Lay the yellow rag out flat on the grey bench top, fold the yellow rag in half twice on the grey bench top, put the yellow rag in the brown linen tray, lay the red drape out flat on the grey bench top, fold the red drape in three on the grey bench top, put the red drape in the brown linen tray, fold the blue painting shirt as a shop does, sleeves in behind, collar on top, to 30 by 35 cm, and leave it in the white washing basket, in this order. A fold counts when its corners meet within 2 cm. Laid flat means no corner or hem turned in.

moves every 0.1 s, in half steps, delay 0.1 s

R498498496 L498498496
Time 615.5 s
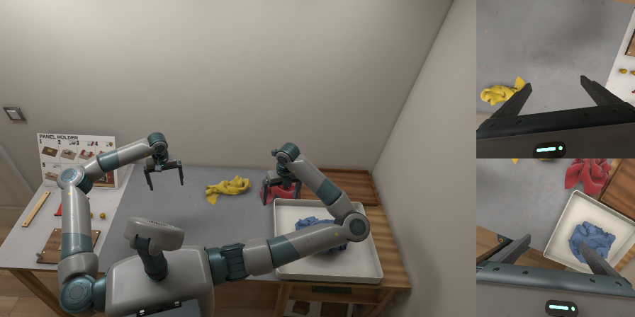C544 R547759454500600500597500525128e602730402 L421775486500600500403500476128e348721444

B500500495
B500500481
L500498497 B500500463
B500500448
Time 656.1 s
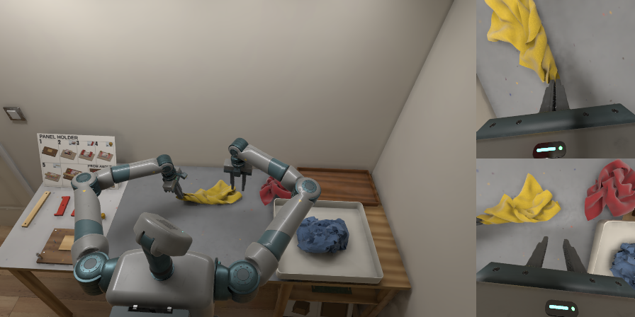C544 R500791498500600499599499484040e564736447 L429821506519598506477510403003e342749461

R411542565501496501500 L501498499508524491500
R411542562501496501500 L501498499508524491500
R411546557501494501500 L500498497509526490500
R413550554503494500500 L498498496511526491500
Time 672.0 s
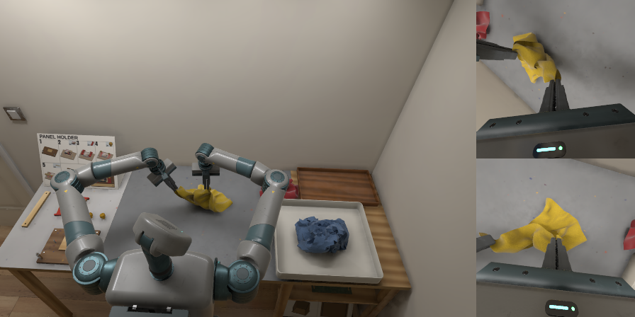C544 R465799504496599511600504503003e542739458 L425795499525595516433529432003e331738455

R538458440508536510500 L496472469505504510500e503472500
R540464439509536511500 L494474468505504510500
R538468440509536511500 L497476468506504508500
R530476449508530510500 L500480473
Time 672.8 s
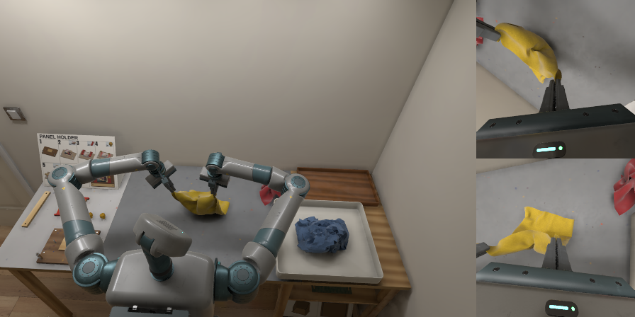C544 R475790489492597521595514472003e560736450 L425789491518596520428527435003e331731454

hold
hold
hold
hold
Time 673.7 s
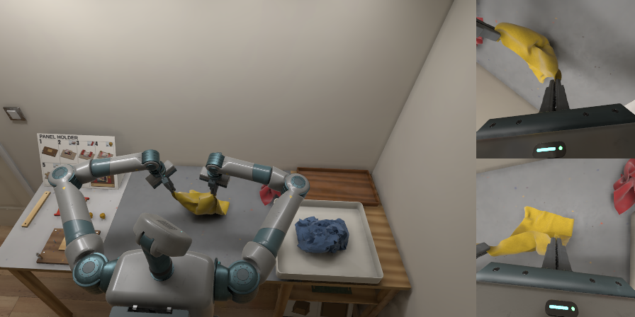C544 R474790489492597521595514472003e560736450 L425789491518596520428527436003e331731455

R501488490503502500500 L500488492503500500500
R503474481 L499476483504500498500
R504450466508502500500 L498454466508500500500
R508432453511502499500 L498438452510498501500
R509422443513502498500 L499428442511498502500
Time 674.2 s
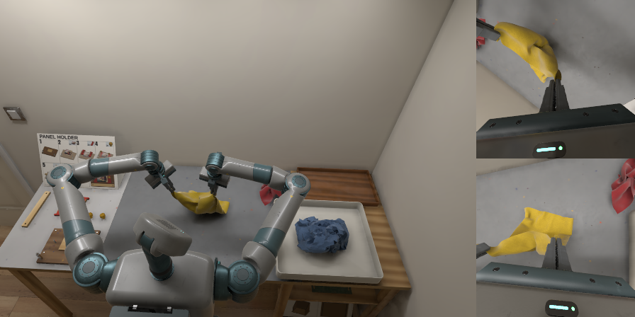C544 R475785486492597524595514471003e561732449 L425785488518596523428529436003e330727453

R507418439514502499500 L500424441513498504500
R504420436513500498500 L501424436513500504500e501442487
R501424436511500499500 L501424433513500504500
R501424433513500501500 L501424431513498504500
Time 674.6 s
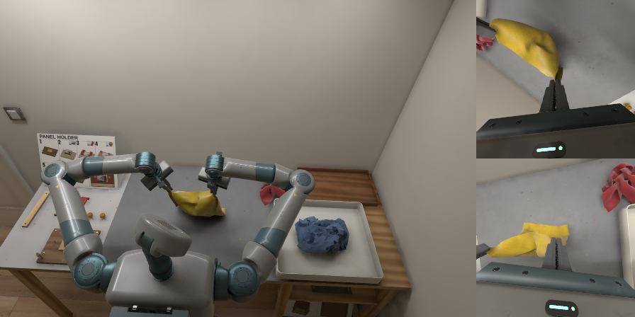C544 R476772476493595531595516472003e563723446 L424773479517594530429532438003e330718451

R504426430514502499500 L498428431513498504500
R504430428514502499500 L498430431513498504500
R506436427513500498500e499438483 L498434431514498505500
R504450439510500498500 L499448442
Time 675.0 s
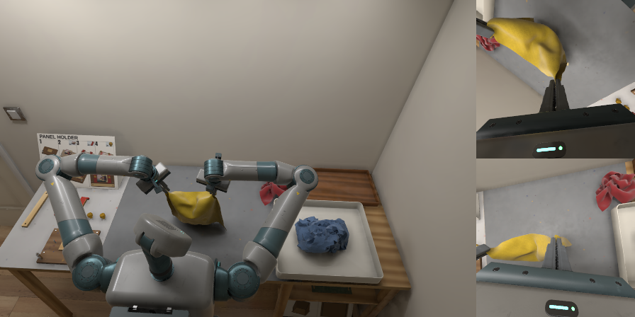C544 R476761465493592539594519472003e563714444 L424761468515592538429536440003e331708449

R503462455507500498500 L498464458507500504500
L500480476
L499490489501500501500
R501496496
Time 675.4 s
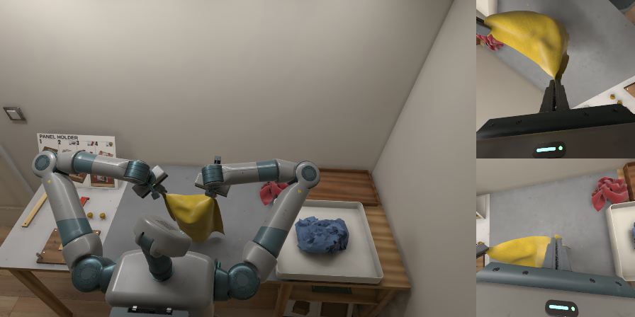C544 R476755458494590543595519473003e563708442 L424755461513590542428537441003e333703448

L500498497
hold
hold
hold
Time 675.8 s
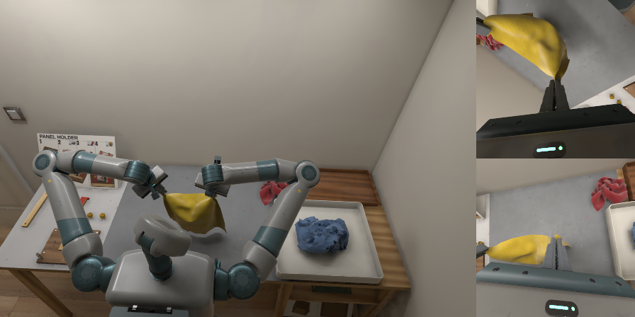C544 R477755458494590543595519473003e563708442 L424755461513590542428537441003e333702447

hold
hold
hold
hold
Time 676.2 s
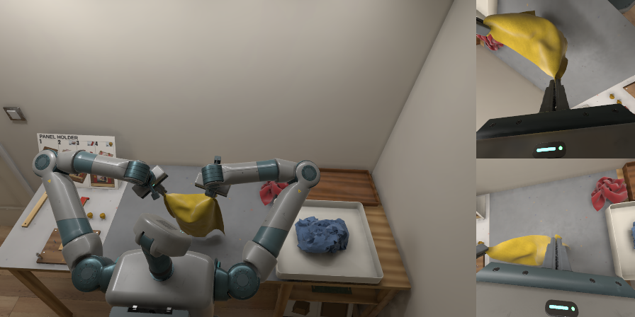C544 R477755458494590543595519473003e563708442 L424755461513590542428537441003e333702448

hold
hold
hold
hold
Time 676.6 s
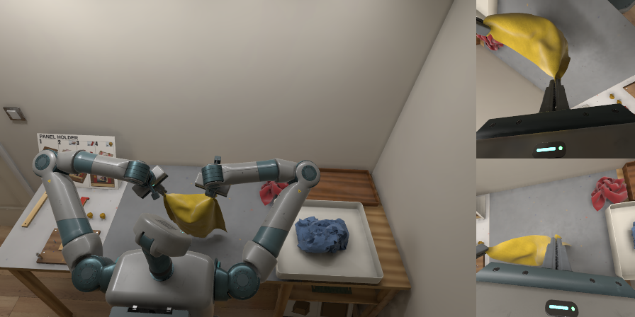C544 R477755458494590543595519473003e563708442 L424755461513590542428537441003e333702448

hold
hold
hold
hold
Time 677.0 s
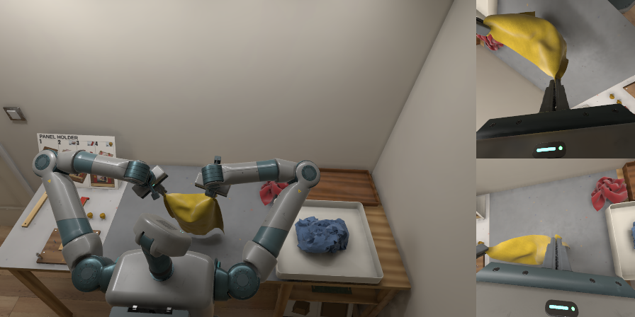C544 R477755458494590543595519473003e563708442 L424755461513590542428537441003e333702448

hold
hold
hold
hold
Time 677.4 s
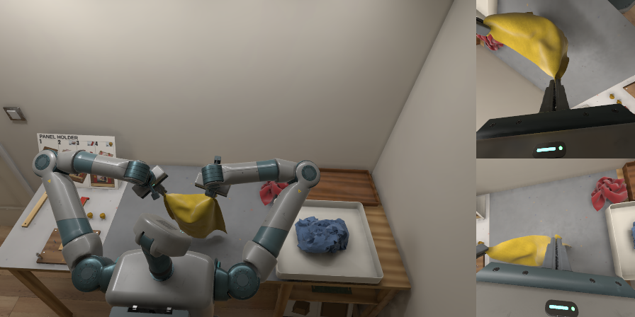C544 R477755458494590543595519473003e563708442 L424755461513590542428537441003e333702447

hold
hold
hold
hold
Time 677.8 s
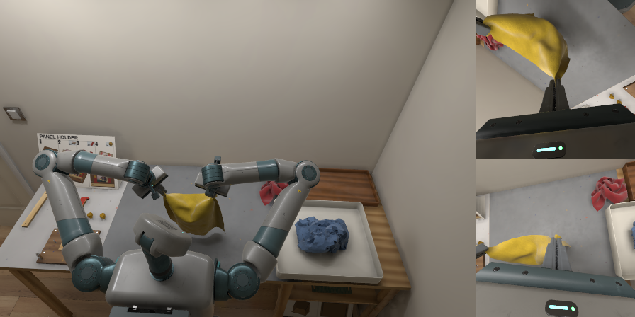C544 R477755458494590543595519473003e563708442 L424755461513590542428537441003e333702447

hold
hold
hold
hold
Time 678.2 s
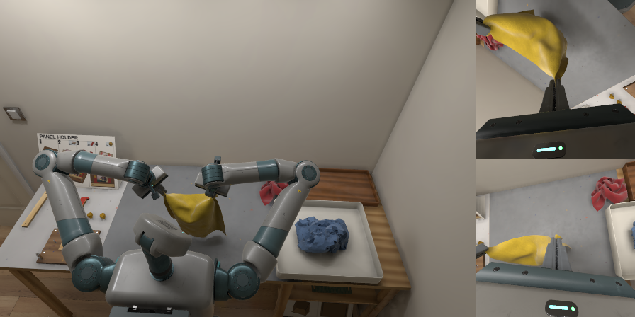C544 R477755458494590543595519473003e563708442 L424755461513590542428537441003e333702447

hold
hold
hold
hold
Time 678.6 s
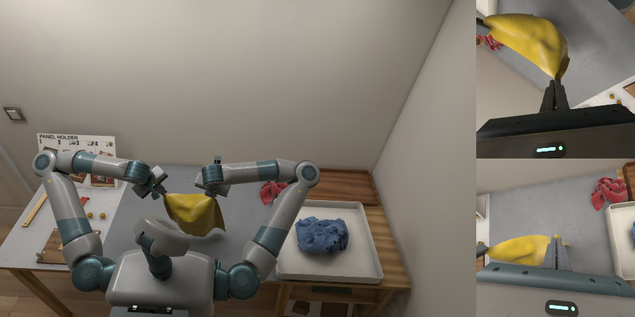C544 R477755458494590543595519473003e563708442 L424755461513590542428537441003e333702448

hold
hold
hold
hold
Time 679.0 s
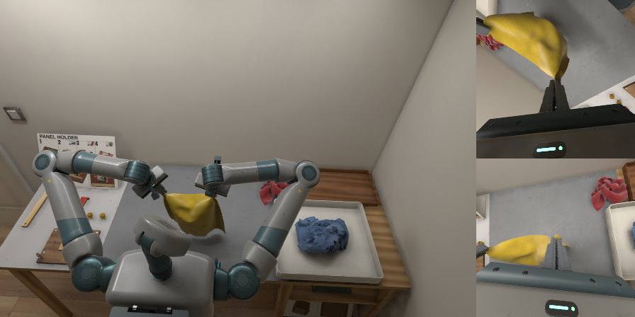C544 R477755458494590543595519473003e563708442 L424755461513590542428537441003e333702448

hold
hold
R502508513 L499508513
R504518534499500501500 L500520530499500501500
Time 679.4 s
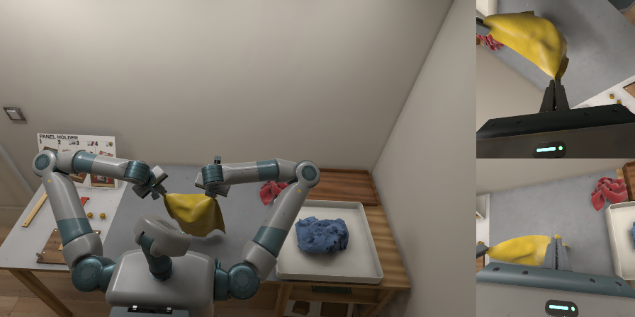C544 R477755458494590543595519473003e563708442 L424755461513590542428537441003e333703448

R507538561496500502500 L501538558494498503500
R507554582493498502500 L504556582492498503500e505552524
R507572590490498502500 L507568593490500505500
R507584590489498501500 L507578593490500505500
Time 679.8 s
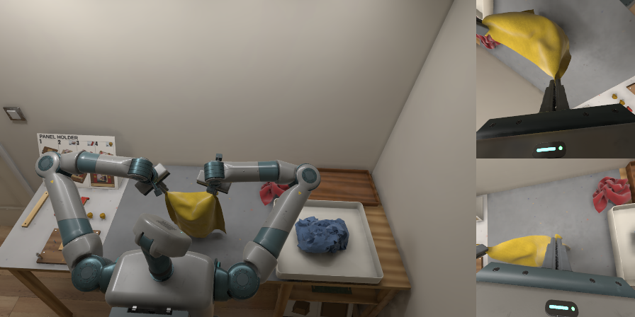C544 R478761468493592540595519473003e565718444 L424762471511592539428534439003e333710451

R506592586489500501500 L506584586489500503500
R505600583490500499500e495570514 L502592578489500503500
R501604579490500499500 L499600575489500503500
R499608575489500498500 L501608574489500503500e517570523
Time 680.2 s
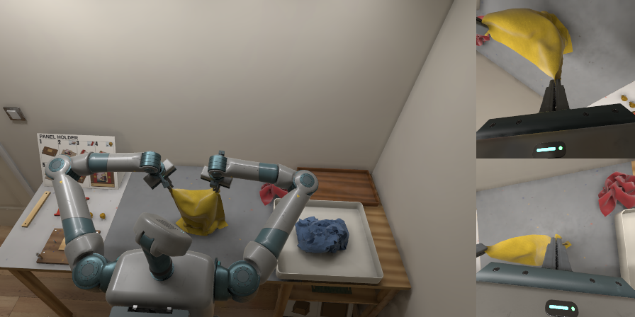C544 R478774481493594534595517472003e565727446 L425774484509594533427529437003e335718454

R499606572489500498500 L499612572489500503500
R501606571487500496500 L499614569487500502500
R503604571487500496500 L500610568487500502500
R502602572486500498500 L502606566486500504500
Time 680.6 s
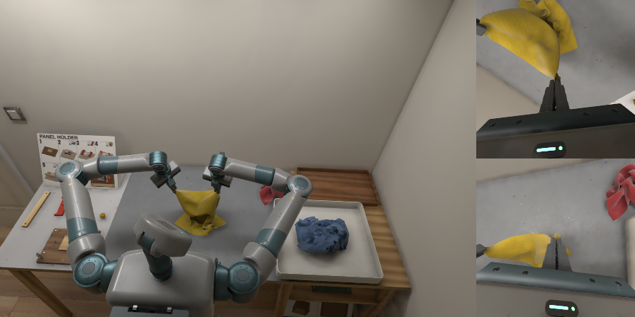C544 R479792494495596526595513471003e562737449 L425792496507596526427522435003e338729458

R504602573486500495500 L503602571487500505500
R505602575486500495500 L505600575486500506500
R506600576484500494500 L504600576485500508500
R505598580484500494500 L504598579485500508500
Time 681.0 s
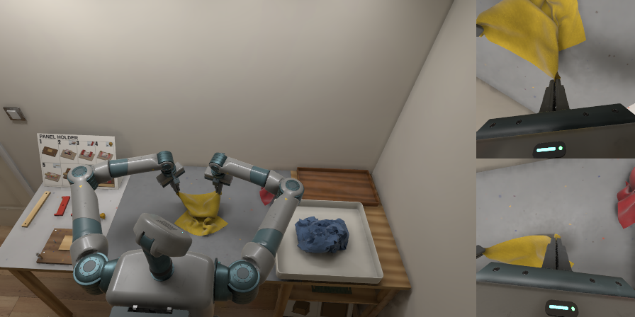C544 R480811507497599516595507470003e553748453 L426811509504599516426514434003e347741463

R505596583483500495500 L505594580483500506500
R505590580481500497500 L508588577482500505500
R503570565484500499500 L506570565485500502500
R501548547489500501500 L504550547489500501500
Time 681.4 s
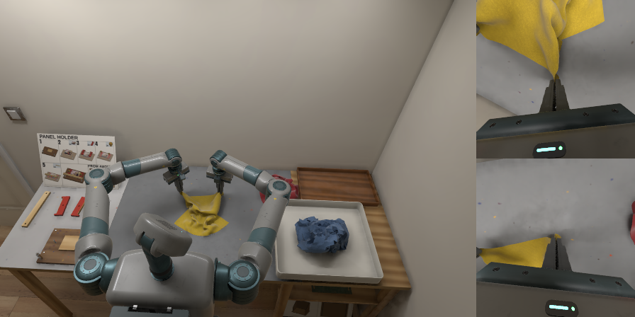C544 R481827521500600505595502470003e540755458 L426827523500600505426503433003e361750467

R498524526494500500500 L500526524493500499500
hold
L499502501500500500500
L500500500
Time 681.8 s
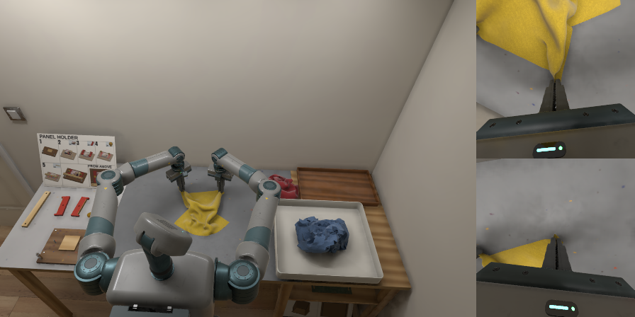C544 R481832525499600500595501470003e536757459 L427832527500600500426500433003e365752468

hold
hold
hold
R500488503503500500500 L499488504503502500500
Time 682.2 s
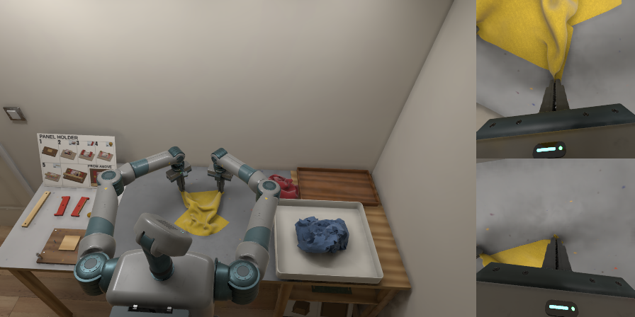C544 R481832526500600501595501470003e536757459 L427832527500600500426500433003e366752468

R499478510506500500500 L498478511506504500500
R501464523508500500500 L497466527510506501500
R502458534510500498500 L499460540511508499500
R502468548 L500468554508508500500
